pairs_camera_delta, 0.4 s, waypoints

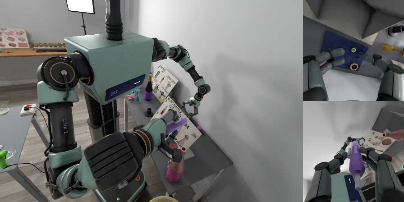R 66 74 423, 57 -10 81, -26 92 30, 27, tips 0 -22 146, 12 21 147, -12 22 147. L 283 91 1102, -37 73 57, -65 -64 41, 39, tips 0 28 130, 12 -27 131, -12 -27 131. Base. Camera 899, 10 -79 -60

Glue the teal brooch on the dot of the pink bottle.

R: position x=+0 y=+0 z=+0 rotation rx=+0.1 ry=+0.1 rz=-0.1 grip=-15 thumb thumb_x=+0 thumb_y=+5 thumb_z=-2 index index_x=+0 index_y=-6 index_z=-1 middle middle_x=+0 middle_y=-5 middle_z=-1 | L: position x=-10 y=+46 z=+101 rotation rx=+5.7 ry=-11.4 rz=-25.7 grip=-1 thumb thumb_x=+0 thumb_y=+0 thumb_z=+0 index index_x=+0 index_y=+0 index_z=+0 middle middle_x=+0 middle_y=+0 middle_z=+0 | base forward=+0 left=+0 turn_left=+0.0
